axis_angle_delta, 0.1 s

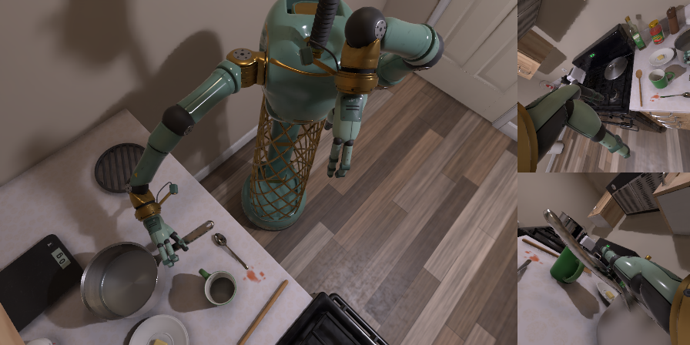R 516 -354 83, 46 37 -81, 79 25 57, 0, tips 54 81 67, 19 68 88, 4 71 93. L 387 -19 418, 0 0 -100, -100 0 0, 81, tips 13 10 103, 18 -89 104, 3 -89 105. Camera 662 -174 875, -44 4 -90, 0 100 5

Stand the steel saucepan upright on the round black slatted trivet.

right position: -0.5 -0.1 -1.0; rotation: 0.45 0.24 0.86 0.4; thumb: 0.0 0.0 0.0; index: 0.0 0.0 0.0; middle: 0.0 0.0 0.0
left position: 0.0 0.0 0.0
